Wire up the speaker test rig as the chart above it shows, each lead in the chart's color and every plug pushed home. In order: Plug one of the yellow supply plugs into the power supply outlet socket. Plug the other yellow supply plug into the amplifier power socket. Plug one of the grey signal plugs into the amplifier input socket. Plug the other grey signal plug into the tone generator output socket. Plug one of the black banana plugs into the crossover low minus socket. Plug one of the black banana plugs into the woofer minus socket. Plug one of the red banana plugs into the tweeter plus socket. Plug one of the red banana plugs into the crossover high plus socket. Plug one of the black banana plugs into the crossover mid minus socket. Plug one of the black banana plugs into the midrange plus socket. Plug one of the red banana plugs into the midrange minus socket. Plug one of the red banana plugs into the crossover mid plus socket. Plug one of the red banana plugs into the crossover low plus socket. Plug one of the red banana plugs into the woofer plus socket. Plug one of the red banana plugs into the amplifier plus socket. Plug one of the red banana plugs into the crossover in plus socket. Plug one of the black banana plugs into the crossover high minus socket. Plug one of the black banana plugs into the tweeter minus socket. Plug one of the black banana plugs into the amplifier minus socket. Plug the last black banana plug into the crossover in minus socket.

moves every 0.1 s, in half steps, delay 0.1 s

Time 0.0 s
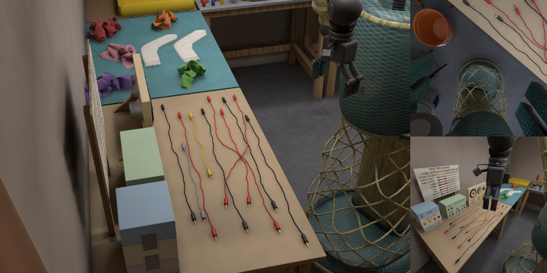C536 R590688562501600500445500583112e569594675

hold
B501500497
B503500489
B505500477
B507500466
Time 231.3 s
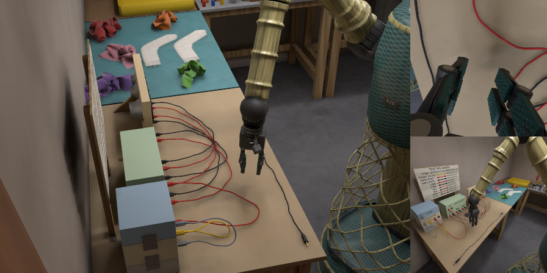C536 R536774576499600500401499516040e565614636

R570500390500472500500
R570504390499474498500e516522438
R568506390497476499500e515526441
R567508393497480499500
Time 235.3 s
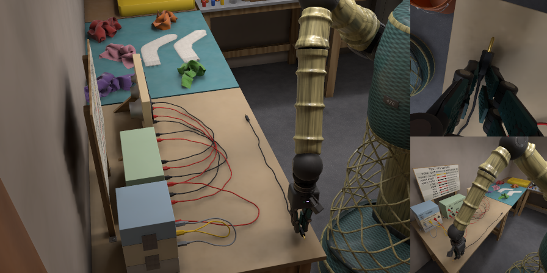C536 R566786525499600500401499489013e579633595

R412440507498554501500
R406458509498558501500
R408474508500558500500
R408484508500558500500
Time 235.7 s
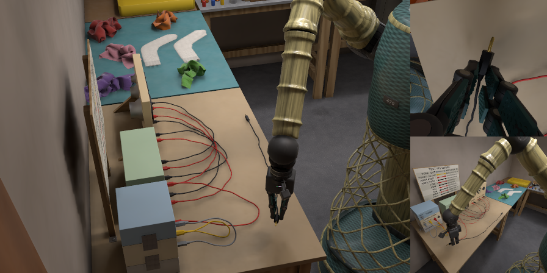C536 R548774527500600498404500529013e576627603

R408488508500556500500
R411492510501556502500
R410494508499558503500
R408498508499558503500
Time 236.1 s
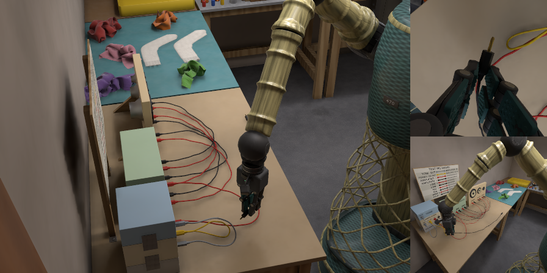C536 R528772528499600499425500567013e573630603

R404500508501556502500
R397504508500556500500
R394504504498554501500
R402504502499544503500
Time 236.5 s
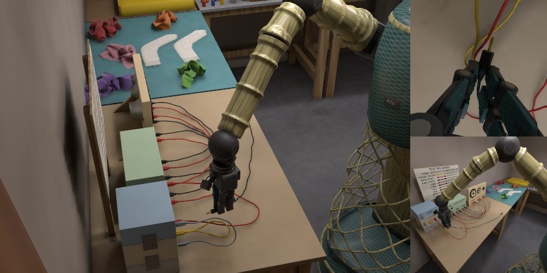C536 R506772530499600500460500592013e568637601

R420504498501530502500
R440502496501516502500
R458502494501506502500
R480500496
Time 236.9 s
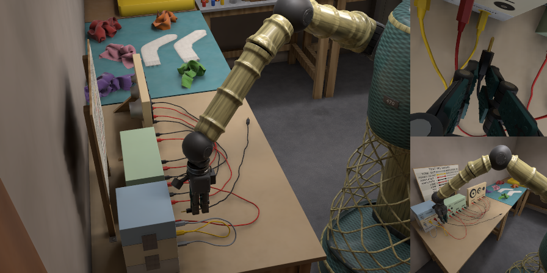C536 R489773529499600500479500598013e562647599

R496500499
hold
hold
R493500498498500501500
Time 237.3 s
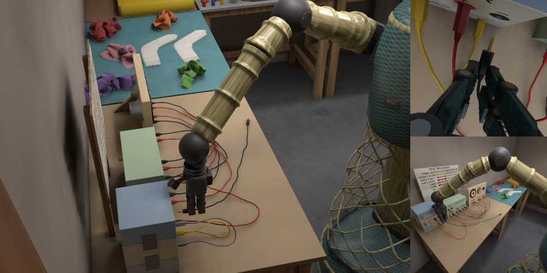C536 R488773529498600500479500598013e561649599

R484502497
R480502496
R482500495
R482498495
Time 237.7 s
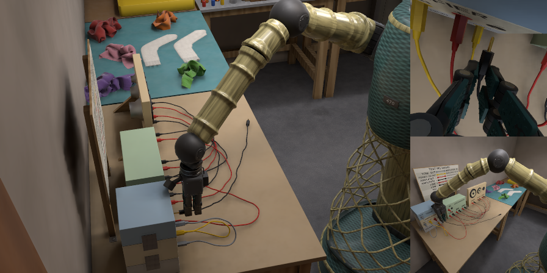C536 R484774528499600499479500598013e559651599

R484498497499500503500
R491500499498500507500
R493498498498500513500
R495496497497500516500
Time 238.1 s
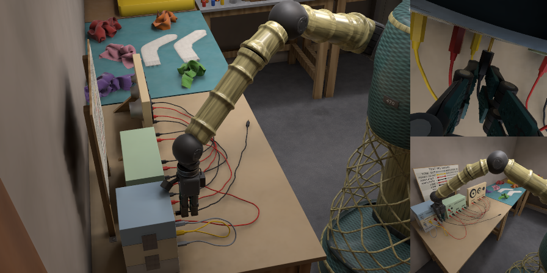C536 R482774528496600499479500598013e559652599

R493494498497500516500
R493492498497500511500
hold
hold
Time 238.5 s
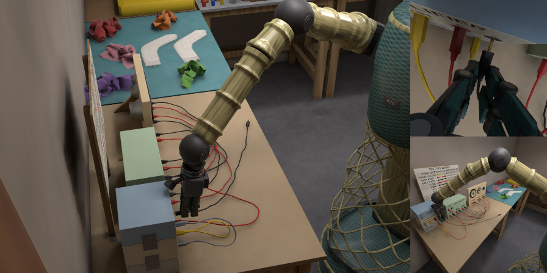C536 R482774528489599498480500598013e562649597

hold
R487492498498500507500
R482492497499500509500
R482494497498500507500
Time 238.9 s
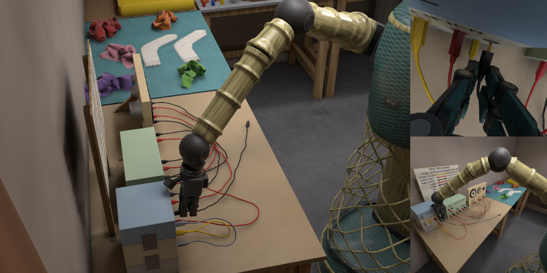C536 R481774528487599497479500598013e563649597

R482496495498500507500
R480496496498500507500
R477496495499500509500
hold
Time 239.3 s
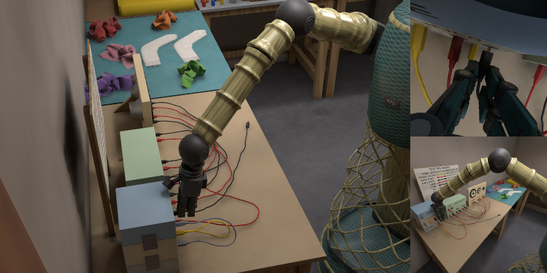C536 R480774527485599497480500598013e563650596

R482494497
hold
R489494497497500505500
hold
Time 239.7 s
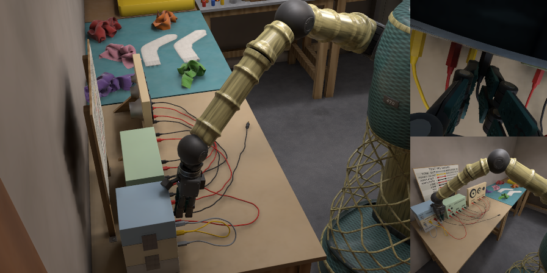C536 R478774527484599497479500598013e563651596

R491492499
R494494500
R500496500500498500512
R500498500
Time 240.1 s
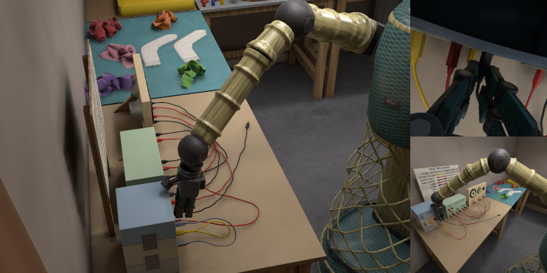C536 R478774527484599497479500598013e563650596

hold
hold
R503498497
R507492502
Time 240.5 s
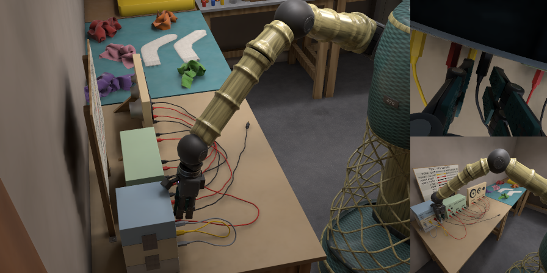C536 R478774527484599497479500598025e562650596

R515482508500500500515
R525472526499504498500
R538468547501512496500e515444527
R548472571501522489500e514436537
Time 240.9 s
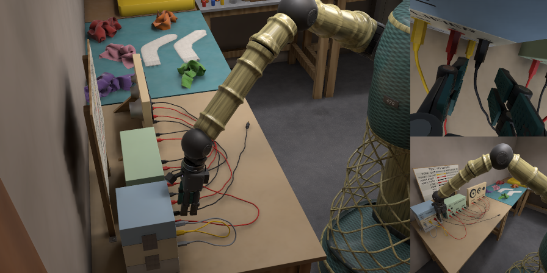C536 R482770531484599497481500598040e565645597

R556480591501530483500
R556486604502536480500
R554490611501542483500
R553496613500546487500
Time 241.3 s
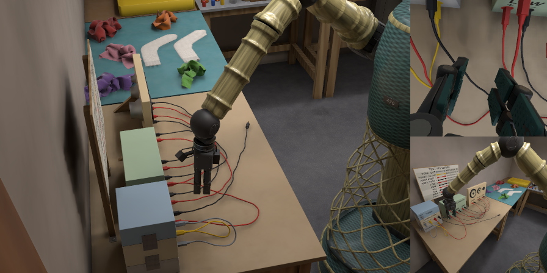C536 R494766551495600500505501600040e568631606

R553498613500550494500
R549500613501552497500
R546502611501552497500
R545504609501554497500
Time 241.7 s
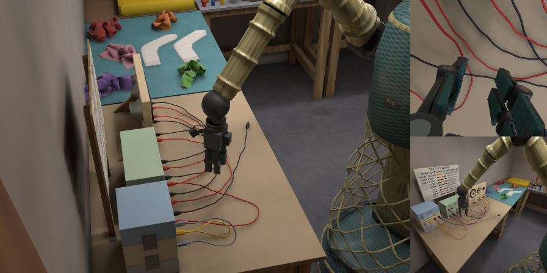C536 R505766575498600500541501591040e574619615

R544504610501554497500
R541504609502554499500
R540506607500554500500
R541508609500554500500
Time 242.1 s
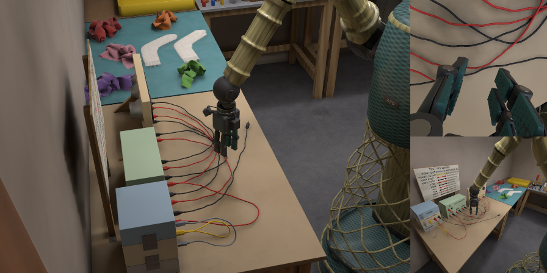C536 R514767599499600500574501567040e580611620

R541508609501552497500
R542510611501552497500
R540512613502552499500
R541514615502550499500
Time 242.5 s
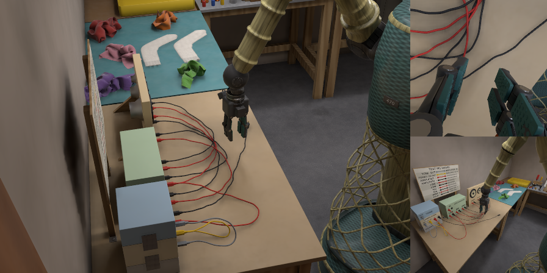C536 R523769623499600500594501533040e581606628

R541516615502548499500
R541520615502544499500
R540524611502538499500
R536530600500532500500
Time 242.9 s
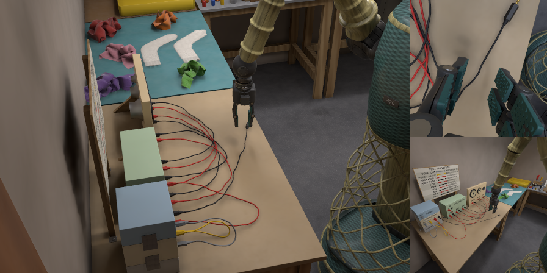C536 R532772648500600501600500498040e578603639

R530536581500526500500
R520538557502516499500
R511534528
R505522509
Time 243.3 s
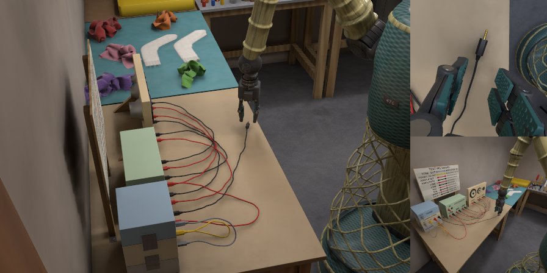C536 R537780664500600500598500482040e568605654

hold
hold
hold
hold
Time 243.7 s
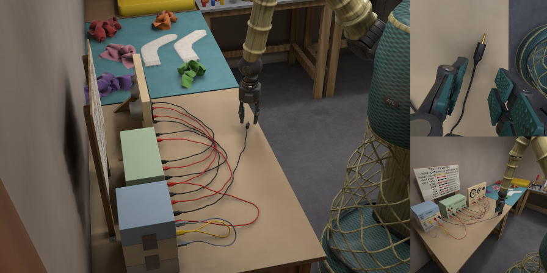C536 R538782664500600501598500482040e565607656

hold
hold
R499500498
hold
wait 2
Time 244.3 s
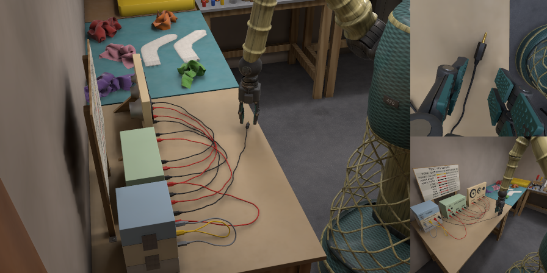C536 R538782664500600501598500483040e565607656

R499512503500500500482
R495526504499502498500
R493536504497502499500
R494538506
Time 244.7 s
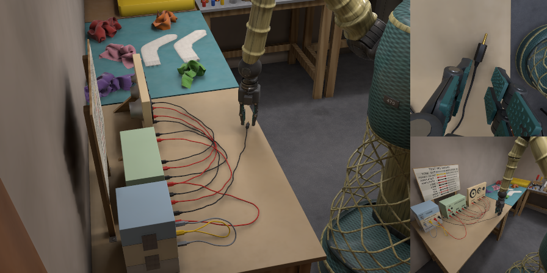C536 R537785665501600501598500482022e562610657

R497536505
R500534500
R501526497
R500516500
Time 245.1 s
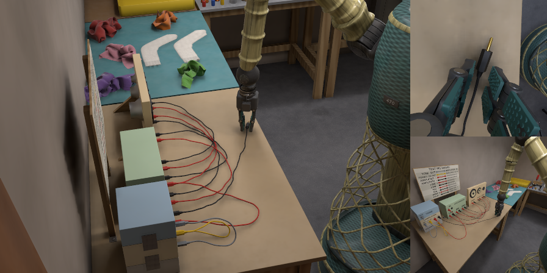C536 R536793665501600500598499482022e554616661

R500508500
R502502499
R502502499500500500490
R502502499500500500490
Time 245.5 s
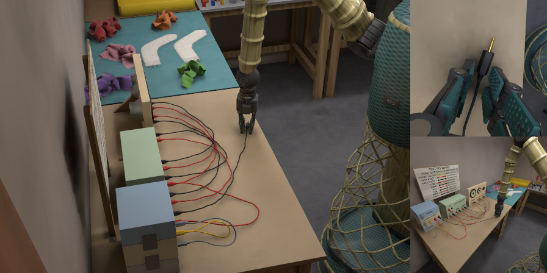C536 R536795665500600500598500482022e552618662

R502504499500500500490
R500502500500500500493
R500502500500500500493
R500502500500502500493
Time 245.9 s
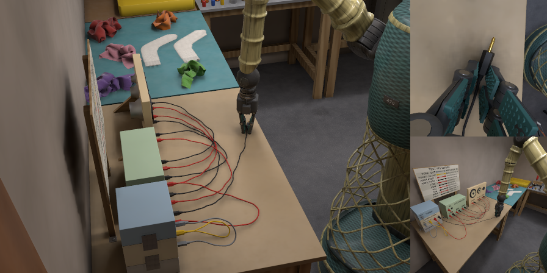C536 R536795665500600500598500482013e552618662

hold
hold
R499486498
R498468492500498500500
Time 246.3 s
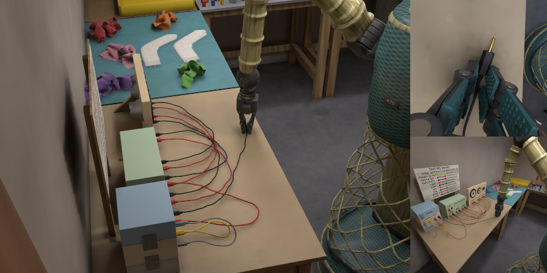C536 R536795665500600500598500481013e552618662

R491446478500488500500
R481430460500476500500e566452445
R469428436500464500500e569458434
R461438416500454500500e560470432
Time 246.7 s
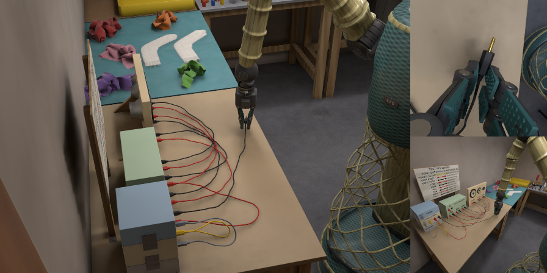C536 R534785661500600500600500490013e562610655

R456454409500450500500e542484442
R454466408500448500500e528494455
R457476411500446500500
R459480412498446501500
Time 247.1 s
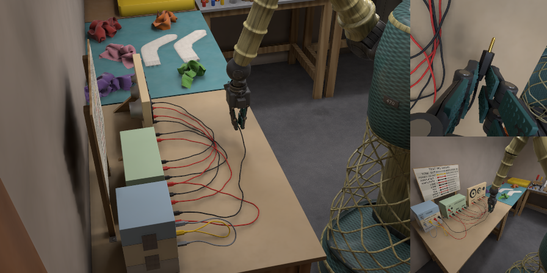C536 R524774642500600501596500527013e573606641

R460484414498448501500
R461486418500448500500
R463490417500446500500
R463490417498446501500
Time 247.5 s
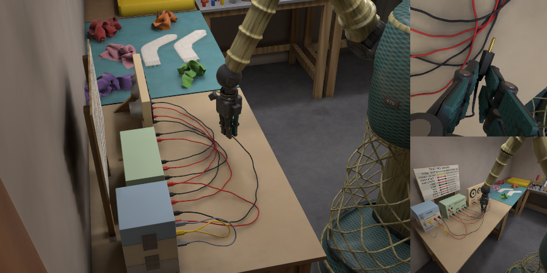C536 R516770623500600501578499562013e574608635

R461492418498448501500
R461492418498448501500
R461494416500448500500
R457494413500446500500
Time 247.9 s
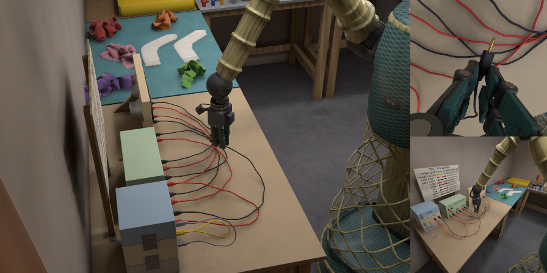C536 R507769605500600500547499588013e570612632

R454496408498446501500
R449496405498448501500e462540491
R442498405498452501500e458548486
R437500409498456501500e457554482
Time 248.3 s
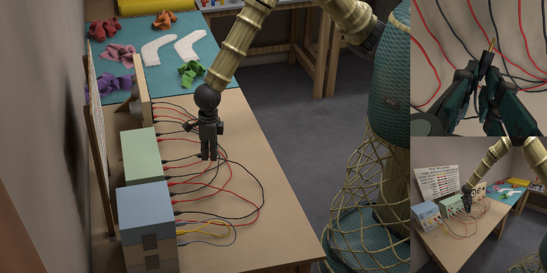C536 R497768585501600501508499600013e563619628

R440502425499464503500e460552486
R445502446499476503500
R457500470498488501500
R468500485
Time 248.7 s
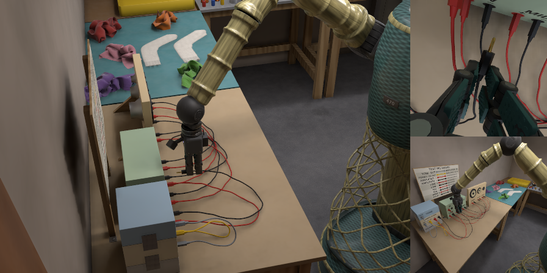C536 R484768568500600501481499598013e555631625

R483500493
hold
R502500499501500502500
R503500501
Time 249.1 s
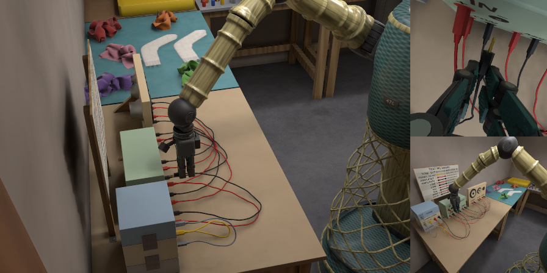C536 R479768566500600500479500598013e553634624

R500500500
R491500499500496500500
R484502497500494500500
R482502497
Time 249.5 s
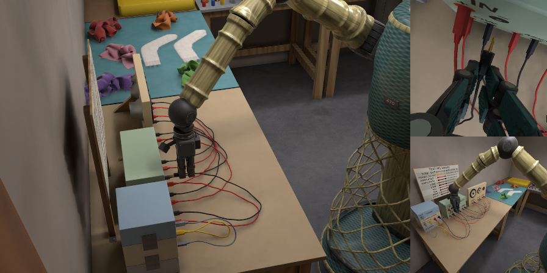C536 R479768566500600500478500598013e552634624

R482502495
R484498497
R486498496
R489498497
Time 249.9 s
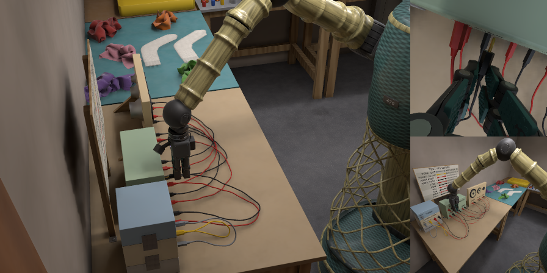C536 R475769565500600500477500597013e550637624

R491500499
hold
R497498499
hold
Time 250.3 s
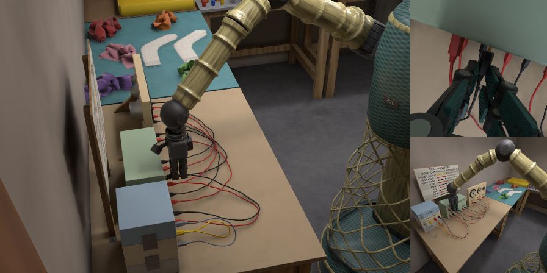C536 R473768565500600500476500597013e550638624

hold
R491500499
R487500498499500503500
R484500497499500504500
R484500497
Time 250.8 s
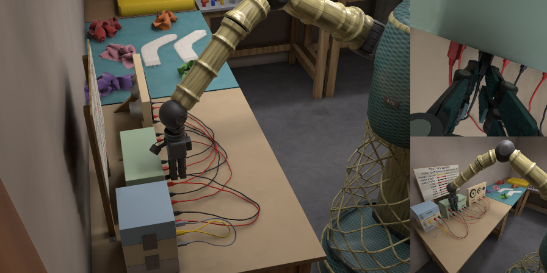C536 R472769565500600500476500597013e549639624

R482498495499500504500
R480498496
R482498497
hold
